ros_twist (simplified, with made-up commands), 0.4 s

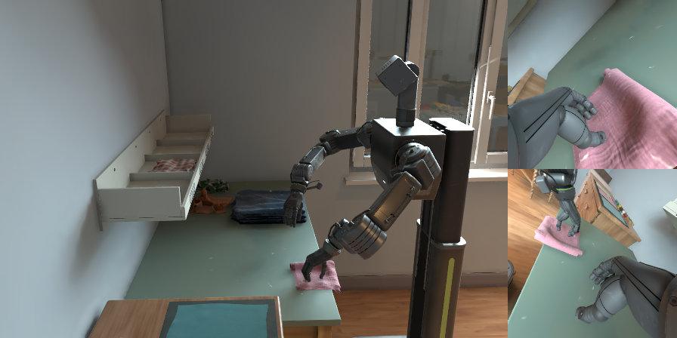R 408 -139 112, 0 0 -100, 47 88 0, 50, tips 12 8 104, 18 71 106, 3 71 105, -11 71 102, -23 73 92. L 366 109 14, 1 0 -100, -100 1 -1, 31, tips 13 -18 104, 18 -61 105, 3 -62 105, -10 -62 103, -23 -64 92. Base. Camera 579 1494 867, 0 -95 -31, -100 1 -2

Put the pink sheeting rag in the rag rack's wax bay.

right_twist: {linear: {x: 0.000, y: 0.000, z: 0.000}, angular: {x: 0.00, y: 0.00, z: 0.00}}
right_gripper: {position: 0.050}
right_thumb: {thumb_x: 0.000, thumb_y: 0.000, thumb_z: 0.000}
right_index: {index_x: 0.000, index_y: 0.000, index_z: 0.000}
right_middle: {middle_x: 0.000, middle_y: 0.000, middle_z: 0.000}
right_ring: {ring_x: 0.000, ring_y: 0.000, ring_z: 0.000}
right_little: {little_x: 0.000, little_y: 0.000, little_z: 0.000}
left_twist: {linear: {x: -0.021, y: -0.002, z: 0.002}, angular: {x: 0.00, y: 0.00, z: 0.02}}
left_gripper: {position: 0.034}
left_thumb: {thumb_x: 0.000, thumb_y: 0.000, thumb_z: 0.000}
left_index: {index_x: 0.000, index_y: 0.000, index_z: 0.000}
left_middle: {middle_x: 0.002, middle_y: 0.001, middle_z: 0.000}
left_ring: {ring_x: 0.000, ring_y: 0.000, ring_z: 0.000}
left_little: {little_x: 0.000, little_y: 0.000, little_z: 0.000}
cmd_vel: {linear: {x: 0.000, y: 0.000}, angular: {z: 0.000}}
